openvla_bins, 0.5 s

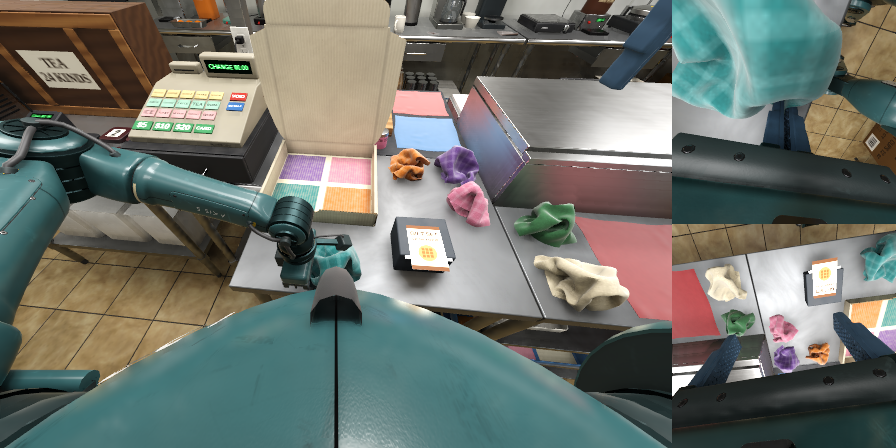R 331 -144 212, 0 62 79, -100 0 0, 110. L -70 123 513, 0 61 79, -10 78 -61, 3. Base. Head 0 52. Camera 496, 0 -62 -79

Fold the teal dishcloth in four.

128 128 128 128 128 128 255 128 128 128 128 128 128 0 128 128 128 128 128
